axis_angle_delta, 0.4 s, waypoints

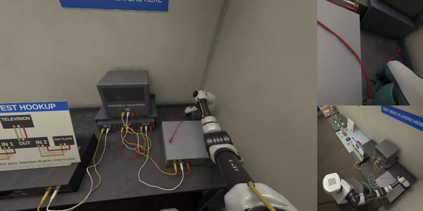R 565 -485 69, -13 -11 -98, 75 64 -17, 11, tips 15 28 125, 15 65 125, 7 43 74, -10 40 66, -21 39 59. Base. Head -21 32. Camera 106 -38 628, 75 -31 -58, -36 -93 2

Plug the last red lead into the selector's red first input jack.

position: 0.0 0.0 -0.3; rotation: 0.73 0.47 -0.49 0.1; gripper: 0.5; thumb: 0.0 0.6 0.0; index: 0.0 -0.5 0.0; middle: -0.1 0.0 0.0; ring: 0.0 0.0 0.0; little: 0.1 0.0 0.0
base: 0.0 0.0 0.0
